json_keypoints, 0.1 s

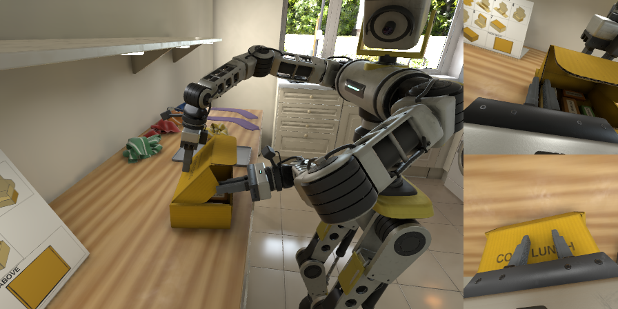R 565 -11 126, 18 0 -98, 0 -100 0, 44. L 460 122 124, 98 -1 -22, -1 -100 0, 10. Base. Camera 448 740 487, -2 -92 -40, -100 1 2
{"right": {"points": [543.4, -10.9, 244.0, 564.7, 21.2, 126.0, 564.6, -42.8, 125.9]}, "left": {"points": [342.8, 123.0, 150.6, 459.7, 107.0, 124.1, 459.9, 136.8, 124.0]}, "base": [0.0, 0.0, 0.000]}

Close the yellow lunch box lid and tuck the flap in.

{"right": {"points": [542.9, -10.6, 243.4, 563.9, 21.4, 125.2, 563.9, -42.6, 125.2]}, "left": {"points": [331.3, 126.9, 172.0, 444.8, 111.0, 133.3, 445.0, 140.9, 133.2]}}
